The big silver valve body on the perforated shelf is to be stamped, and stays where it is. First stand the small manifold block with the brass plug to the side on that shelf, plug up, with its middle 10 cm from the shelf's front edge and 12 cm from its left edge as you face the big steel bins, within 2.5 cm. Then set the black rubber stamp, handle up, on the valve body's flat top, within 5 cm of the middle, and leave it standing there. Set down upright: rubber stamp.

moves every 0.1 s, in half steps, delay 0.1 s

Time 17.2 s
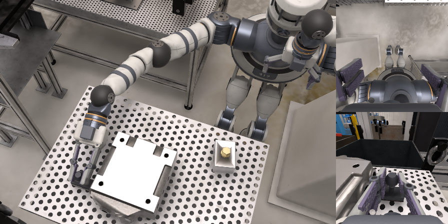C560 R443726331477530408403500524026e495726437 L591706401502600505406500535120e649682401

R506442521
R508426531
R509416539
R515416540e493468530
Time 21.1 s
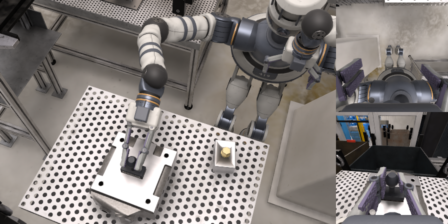C560 R480704333477530407403500525026e492712449 L591706401502600505406500535120e649681401

hold
hold
hold
hold
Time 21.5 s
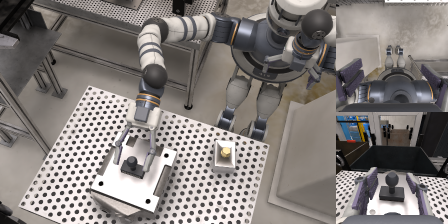C560 R480704333477530407403500525065e492712449 L591706401502600505406500535120e649681401

R502496514
R508490531
R512480559
R518474580
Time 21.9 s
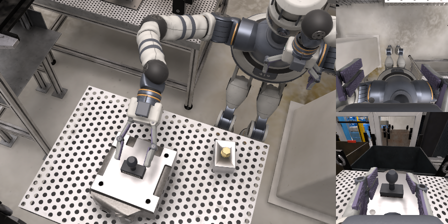C560 R481703337476530407403500525065e491711452 L591706401502600505406500535120e649681401

R522470592
R522472588
R516478568e486506547
R510484547e490510526
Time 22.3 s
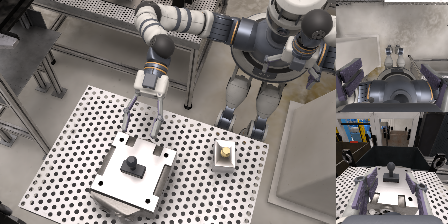C560 R486697355476529407403500525065e486710466 L591706401502600505406500535120e649681401

R506492525e494508511
hold
R500500502
hold
